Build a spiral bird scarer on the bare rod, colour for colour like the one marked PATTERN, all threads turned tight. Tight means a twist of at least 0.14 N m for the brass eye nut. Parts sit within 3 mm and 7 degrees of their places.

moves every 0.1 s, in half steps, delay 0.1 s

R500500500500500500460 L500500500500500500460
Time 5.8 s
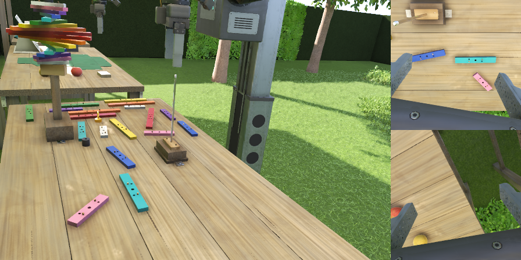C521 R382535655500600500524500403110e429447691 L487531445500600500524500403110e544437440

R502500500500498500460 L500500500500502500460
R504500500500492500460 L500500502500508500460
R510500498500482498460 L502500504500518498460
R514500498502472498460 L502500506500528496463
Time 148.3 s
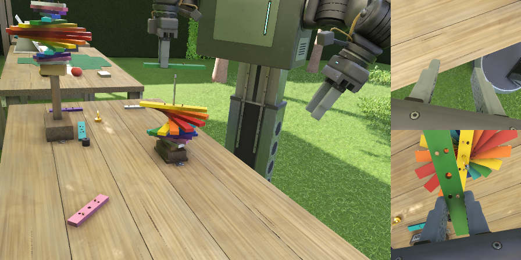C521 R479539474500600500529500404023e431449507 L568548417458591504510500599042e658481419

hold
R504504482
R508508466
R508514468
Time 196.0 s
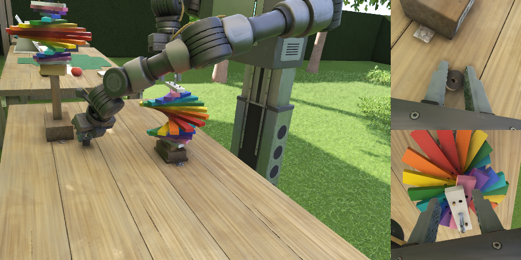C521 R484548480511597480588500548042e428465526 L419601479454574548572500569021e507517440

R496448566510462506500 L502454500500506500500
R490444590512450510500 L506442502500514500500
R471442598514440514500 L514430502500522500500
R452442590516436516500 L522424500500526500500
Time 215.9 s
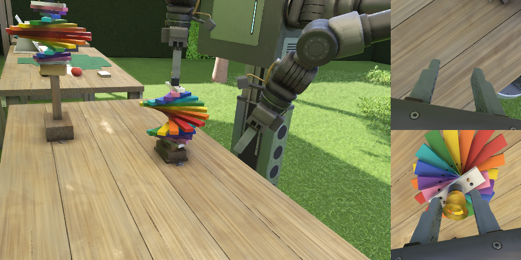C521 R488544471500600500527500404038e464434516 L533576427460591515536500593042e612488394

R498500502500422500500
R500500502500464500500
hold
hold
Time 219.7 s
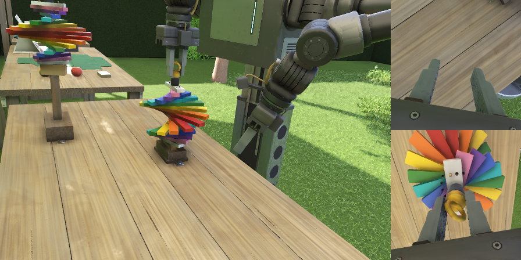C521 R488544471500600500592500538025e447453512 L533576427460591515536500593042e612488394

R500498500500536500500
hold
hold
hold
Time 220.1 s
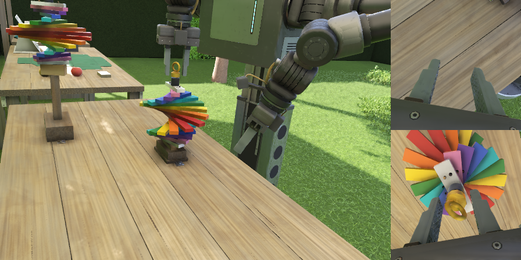C521 R488544471500600500597500523038e447454512 L533576427461591515536500593042e612488394

hold
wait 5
R500500502500454500500e506488504
R498500502500408500500
R500500502500384500500
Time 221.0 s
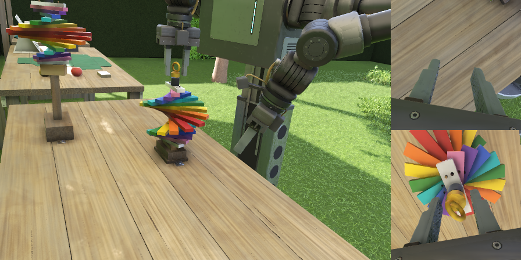C521 R488544471500600500586500551038e448452513 L533576427461591515536500593042e612488394

R500500500500380500500e512478504
R500500500500378500500
R500500500500378500500
R500498500500378500500
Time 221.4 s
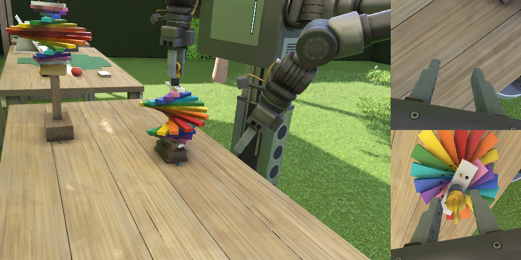C521 R488544471500600500520500598038e450449513 L533576427460591515536500593042e612488394

R500500502500378500500e516476504
R500500500500378500500
R500500500500378500500
R500498500500382500500
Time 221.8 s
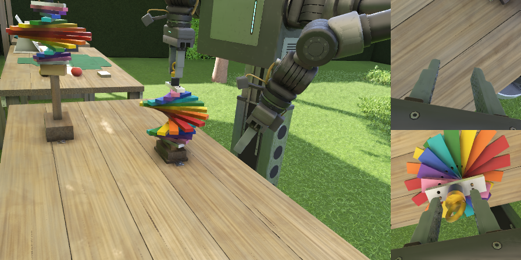C521 R488544471500600500441500581038e453444514 L533576427460591515536500593042e612488394

R500500502500380500500e516478504
R500500502500380500500
R500500500500380500500
R500498500500380498500e518480504
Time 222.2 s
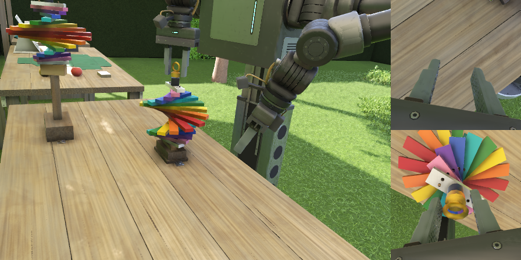C521 R488544471500600500401500510038e456441514 L533576427461591515536500593042e612488394

R500498500500378498500
R498500500500380500500
R500500500500378500500
R500500500500380500500e524480504
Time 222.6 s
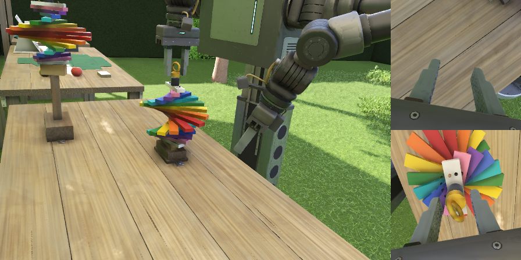C521 R488544471500600500426500433038e460437515 L533576427461591515536500593042e612488394

R500500500500380500500
R500500502500380500500e508494502
R500498502500388498477
R500500500500422498500
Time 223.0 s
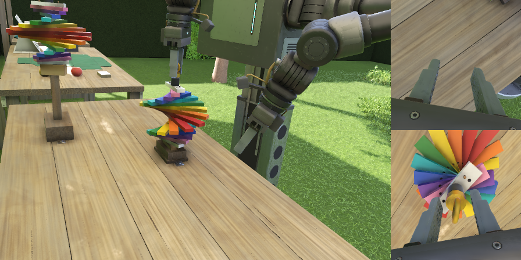C521 R488544471500600500498500400038e463435516 L533576427460591515536500593042e612488394

R498500500500464500500
hold
hold
hold
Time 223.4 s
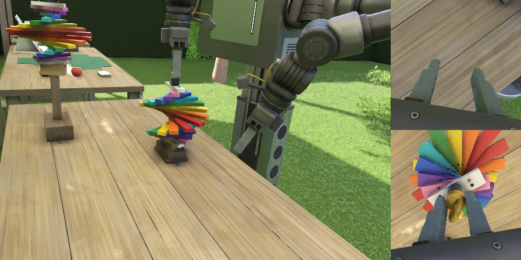C521 R488544471500600500514500401025e464434516 L533576427460591515536500593042e612488394

hold
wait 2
R500500500500546500500
R500500500500592500500
R500500500500618500500
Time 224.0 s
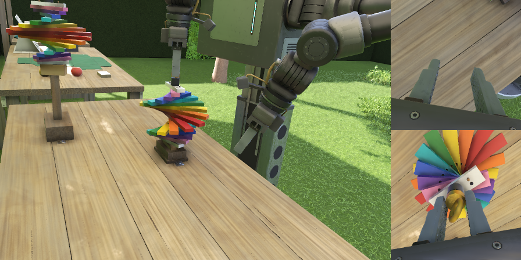C521 R488544471500600500485500401025e462436515 L533576427460591515536500593042e612488394

R500500500500620500500
R500500500500620500500e480516498
R500500500500620500500
R500500500500620500500
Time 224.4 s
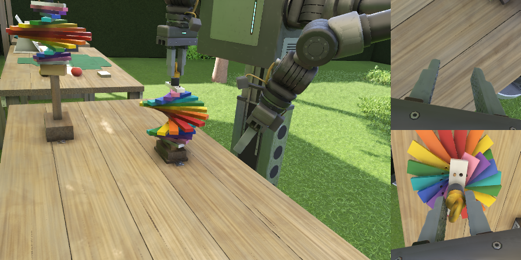C521 R488544471500600500417500444025e457439515 L533576427460591515536500593042e612488394

R500500500500620500500
R500500500500620500500e486518496
R500500500500622500500
R500500500500620502500
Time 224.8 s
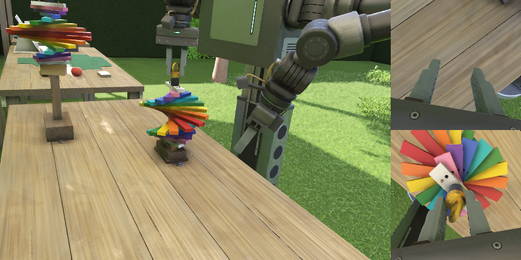C521 R488544471500600500403500524025e454444514 L533576427461591515536500593042e612488394

R500500500500620500500
R500500500500620500500e488518496
R500500502500620500500
R500500502500622500500
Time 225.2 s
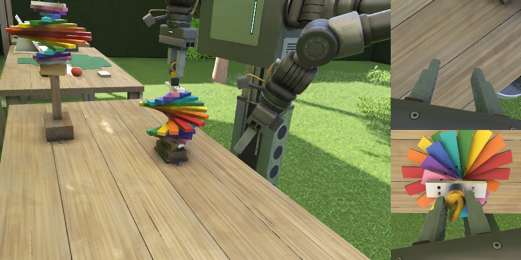C521 R488544471500600500453500588025e451448514 L533576427461591515536500593042e612488394

R500500500500620500500
R500500500502622500500e492518496
R500500500500620500500
R500500502500620500500
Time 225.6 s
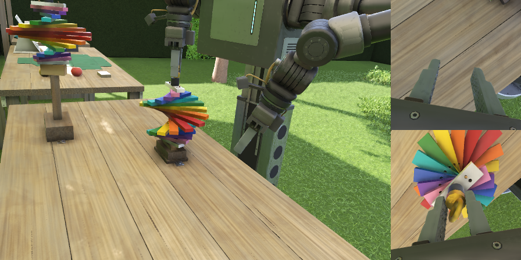C521 R488544471500600500533500594025e448452513 L533576427461591515536500593042e612488394

R500500502500620500500
R500500500500620500500e496510496
R500500500502612500513e504492500
R500500502500576500500
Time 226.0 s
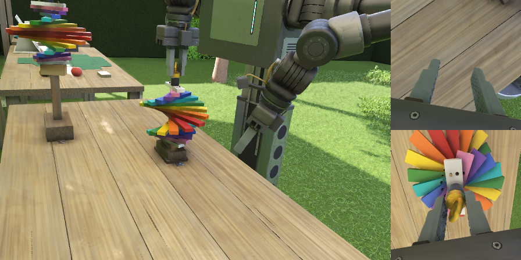C521 R488544471500600500591500540029e447454512 L533576427461591515536500593042e612488394

R500500502500536500500
hold
hold
hold
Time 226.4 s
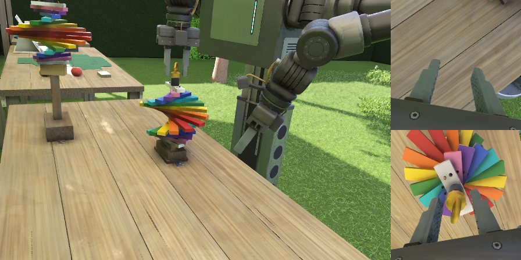C521 R488544471500600500597500525038e447454512 L533576427461591515536500593042e612488394

hold
R500500500500454500500e508486502
R500500500500406500500
R500500500500380500500
R500498500500380500500
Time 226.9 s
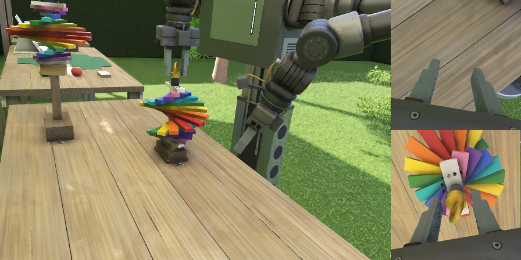C521 R488544471500600500579500562038e449451513 L533576427460591515536500593042e612488394

R500500502500378500500e514476504
R500500502500376500500
R500498500500378500500
R500498500500380500500
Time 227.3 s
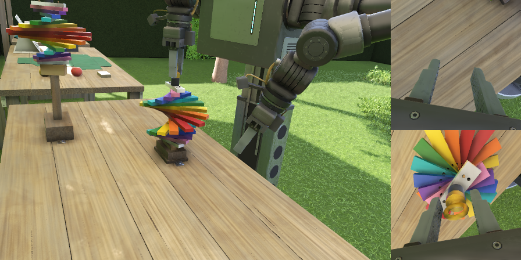C521 R488544471500600500506500600038e451447513 L533576427460591515536500593042e612488394

R500500500500378500500e516478504
R500500502500378500500
R500500500500376500500
R500500500500378498500e516480504
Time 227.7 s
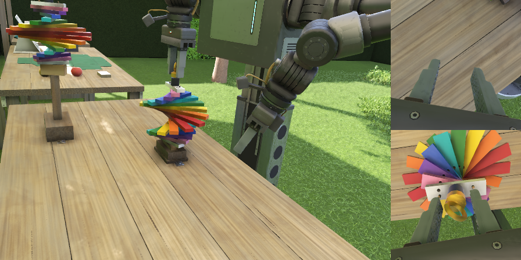C521 R488544471500600500429500571038e455443514 L533576427461591515536500593042e612488394

R500500500500378498500
R500500502500378500500
R500498500500378500500e522478504
R500500500500378500500
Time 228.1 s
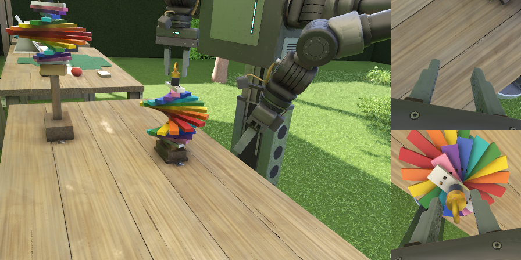C521 R488544471500600500400500494038e459439515 L533576427461591515536500593042e612488394

R500498500500378498500
R500500502500376498500e520480504
R498500500500378500500
R500500500500378500500e508494500
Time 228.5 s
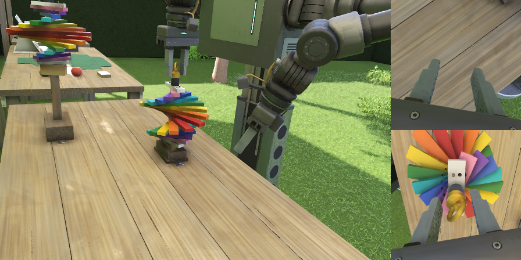C521 R488544471500600500430500428038e462436515 L533576427460591515536500593042e612488394

R500500500500378500500
R500500500500378498500e494502502
R498500500500378498500e496500502
R500500502500386500477
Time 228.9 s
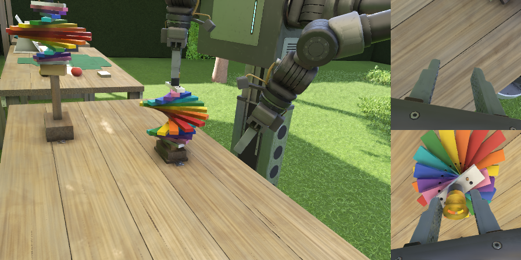C521 R488544471500600500519500402038e463435515 L533576427460591515536500593042e612488394

R500498502500424500500
R502498500500466500500
R500500500
R498500500500498500500
